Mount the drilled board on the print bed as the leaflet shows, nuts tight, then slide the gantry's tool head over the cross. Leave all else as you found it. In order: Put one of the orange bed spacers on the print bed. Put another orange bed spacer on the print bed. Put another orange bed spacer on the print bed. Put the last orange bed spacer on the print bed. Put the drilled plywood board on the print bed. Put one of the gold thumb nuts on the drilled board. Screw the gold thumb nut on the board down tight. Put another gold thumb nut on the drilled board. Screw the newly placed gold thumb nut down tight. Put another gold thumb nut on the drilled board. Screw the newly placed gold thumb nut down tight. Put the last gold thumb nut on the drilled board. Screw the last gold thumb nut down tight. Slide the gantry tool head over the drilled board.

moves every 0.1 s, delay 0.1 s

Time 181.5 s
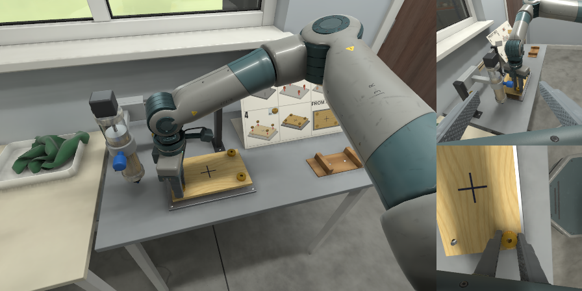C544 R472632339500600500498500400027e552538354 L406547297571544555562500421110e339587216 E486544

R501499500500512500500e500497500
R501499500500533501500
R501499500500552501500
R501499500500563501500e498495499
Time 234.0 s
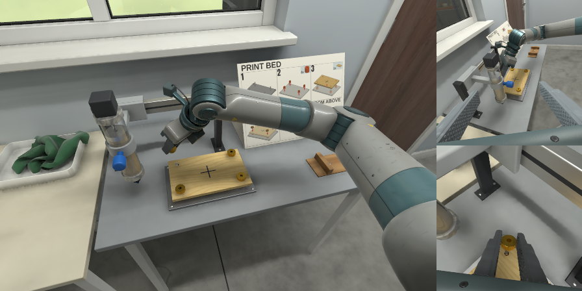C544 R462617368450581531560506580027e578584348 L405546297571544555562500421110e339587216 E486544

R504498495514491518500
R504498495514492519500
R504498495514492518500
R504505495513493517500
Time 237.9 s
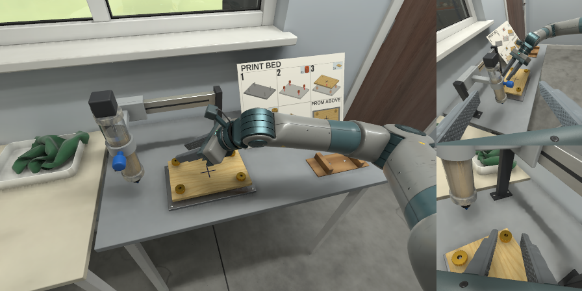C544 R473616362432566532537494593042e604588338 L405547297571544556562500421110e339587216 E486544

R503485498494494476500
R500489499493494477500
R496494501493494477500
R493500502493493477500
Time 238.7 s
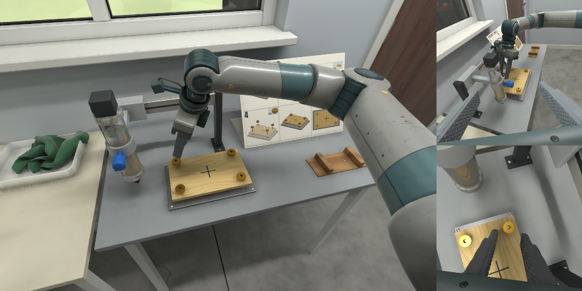C544 R470614363473596511519494598042e575562353 L405546297571544556562500421110e339587216 E486544

R490528503493493479500
R491529503494494481500
R494521502496496487500
hold
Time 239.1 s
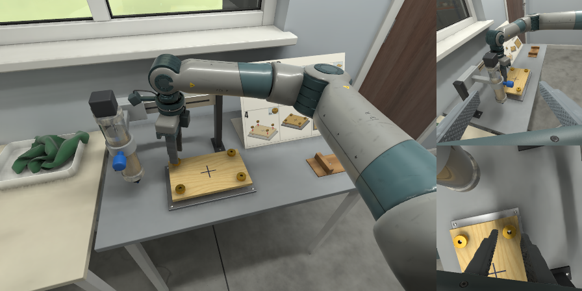C544 R467623364496600501510500600042e556560355 L405546297571544555562500421110e339587216 E486544

hold
hold
hold
hold
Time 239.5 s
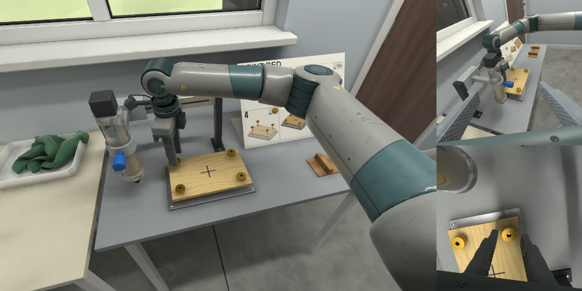C544 R466625364500600500509500600042e551561354 L406546297571544555562500421110e339587216 E486544

R506499504500492501500
R511499507500482501500
R511499507501463500500
R507499503501447500500
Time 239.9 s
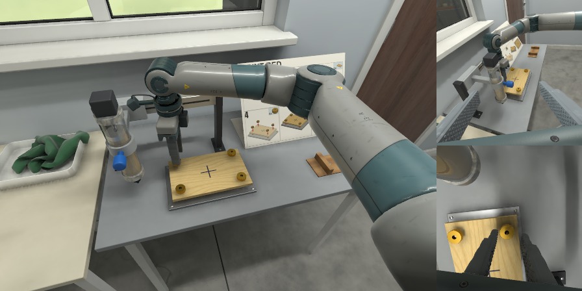C544 R468625366499600500497500600042e553561355 L406546297571544555562500421110e339587216 E486544

R502499500501435500500
R501499499500431500500
R501500499500429500500
R502500500500429500500
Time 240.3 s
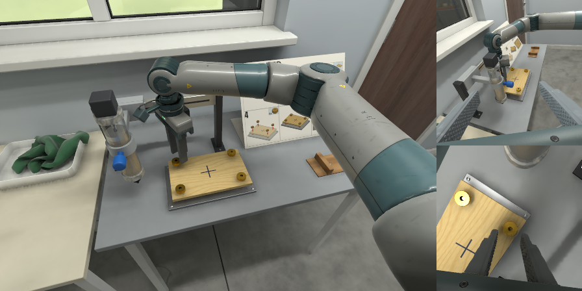C544 R469625367499600500430499572042e554560355 L406546297571544555562500421110e339587216 E486544

R502499500501429500500
R501499499501429500500
R501499499501429500500
R501499499501429499500
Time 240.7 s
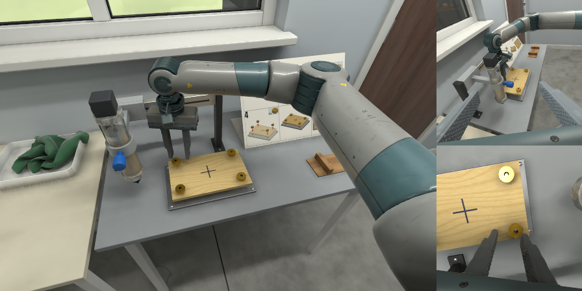C544 R469625367499600500400499496042e554559355 L406546297571544555562500421110e339587216 E486544

R501499499501429499500
R500499499501432500500
R495499495500444500500
R491499492500459500500
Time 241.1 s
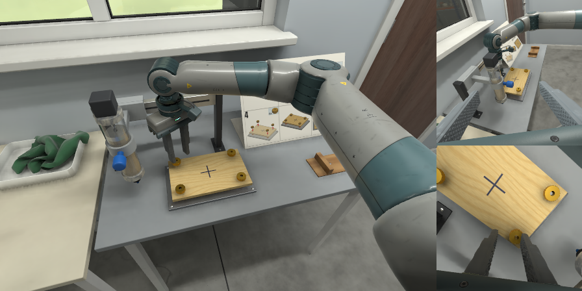C544 R469625366499600500434500425042e554558355 L406546297571544555562500421110e339587216 E486544

R492502492500471500500
R496506495501478500500
R500510498501484500500
R501513499500489500500
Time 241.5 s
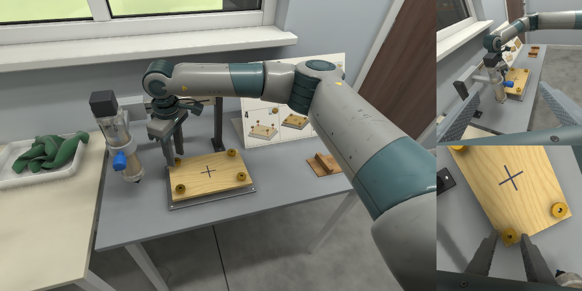C544 R466626364499600500465500406042e552558355 L406546297571544555562500421110e339587216 E486544

R501513499
R501512499
hold
R501503500
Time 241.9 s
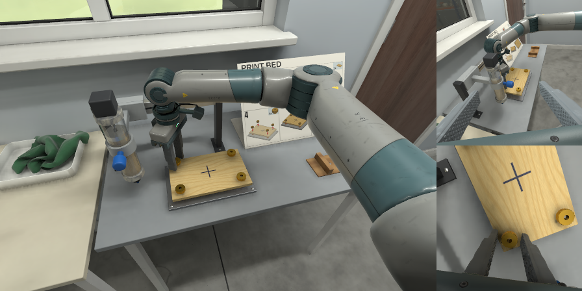C544 R466631364500600500471500404042e551561354 L406546297571544555562500421110e339587216 E486544

R501500500
R501500500500500500460
R501499499500500500460
R501499499500500500466
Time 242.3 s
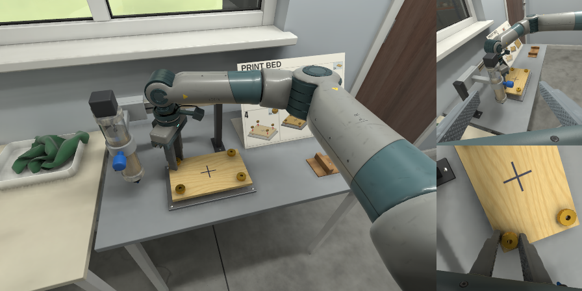C544 R466631364500600500471500404027e551561354 L406546297571544555562500421110e339587216 E486544

hold
R501499500
R501500500
R501500500501504500500
R501500500501523500500
R501500500500545500500
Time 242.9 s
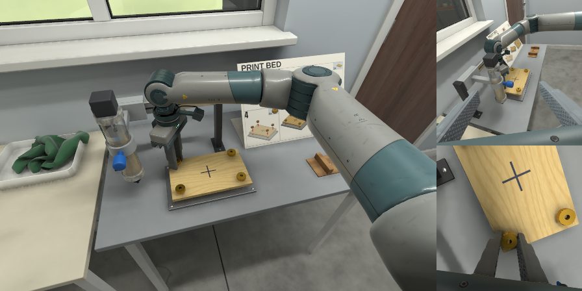C544 R466631364500600500469500405027e551561355 L406546297571544555562500421110e339587216 E486544

R501500500500562500500
R501500500500569500500
R501500500500571500500
R501500500500571501500
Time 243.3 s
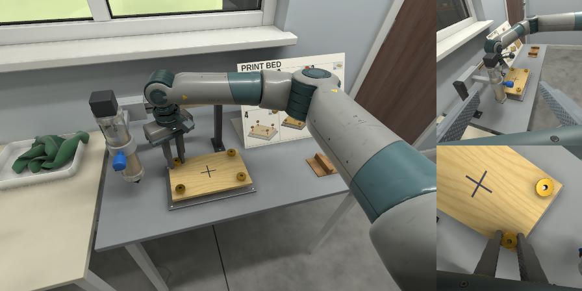C544 R466631364500600500415500447027e551562355 L406546297571544555562500421110e339587216 E486544

R501500500500571501500
R501500500500571501500
R501500500500572501500
R501500500500568501500
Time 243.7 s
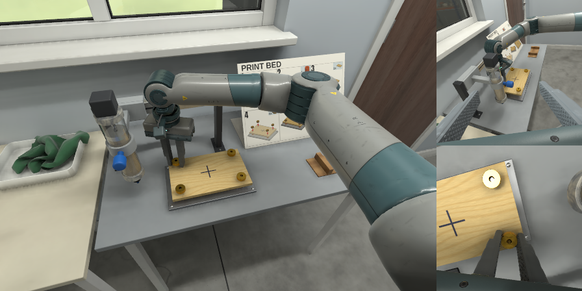C544 R466632364500600501404500527027e551564354 L406546297571544555562500421110e339587216 E486544

R501500500500548501500
R501500500500526501500
hold
hold
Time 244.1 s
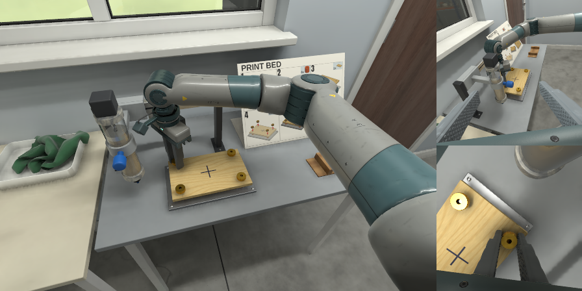C544 R466632364500600500430500572027e551565354 L406546297571544555562500421110e339587216 E486544

hold
hold
R501500500500499500510
R501500500500499500509
hold
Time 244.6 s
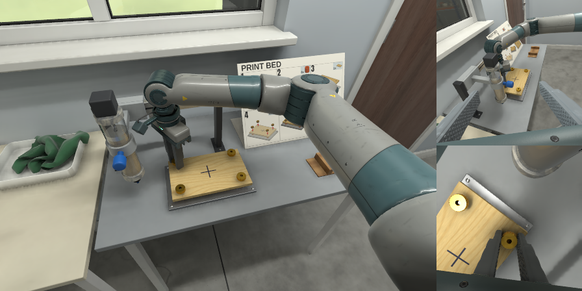C544 R466632364500600500431500572032e551566354 L406546297571544556562500421110e339587216 E486544

hold
R501499499500487501500
R501499499500466501500
R501499499501445500500
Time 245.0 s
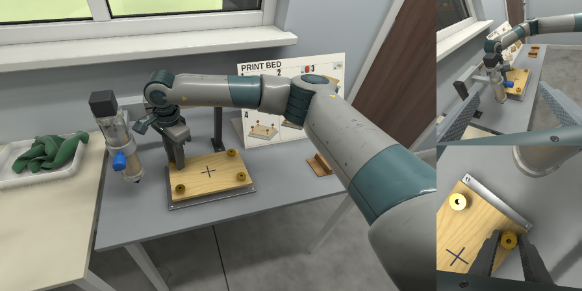C544 R466632364500600500429500570036e551566354 L406546297571544555562500421110e339587216 E486544

R501499499501434500500
R501499499501430500500
R501498500500430500500
R501498500500430500500
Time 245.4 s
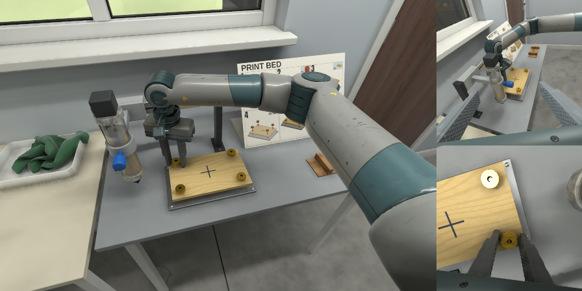C544 R466632364499600500400499508036e551564354 L406546297571544555562500421110e339587216 E486544

R502499500501430499500
R501500499501429500500
R501499499501429500500
R501499499500442500500
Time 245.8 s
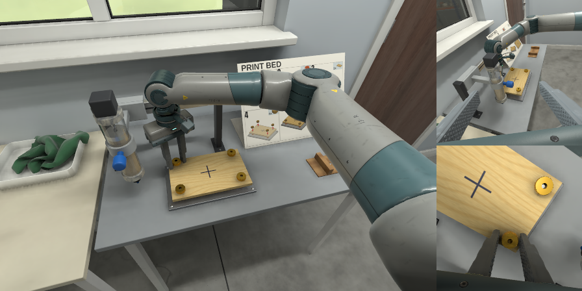C544 R466632365500600500420500440036e551562354 L406546297571544555562500421110e339587216 E486544

R501499499500464500500
hold
hold
R501499500501499500464
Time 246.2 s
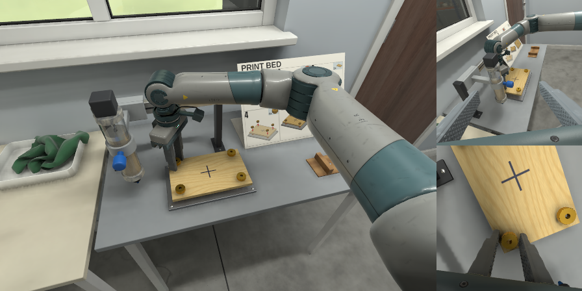C544 R466632364499600500470500405036e551562354 L406546297571544555562500421110e339587216 E486544

hold
hold
hold
R501499500500513500500
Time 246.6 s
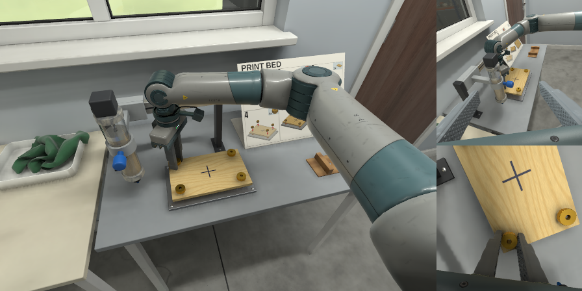C544 R466632364499600500471500404027e551561354 L406546297571544555562500421110e339587216 E486544

R501499500500535500500
R501499500500555500500
R501499500500567500500
R501499500500571500500
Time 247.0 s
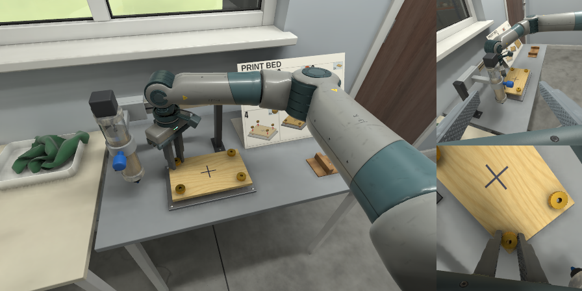C544 R466632364500600500435500424027e551562354 L406546297571544555562500421110e339587216 E486544

R501499500500572501500
R501498500500571501500
R501498500500571501500
R501498500499572501500
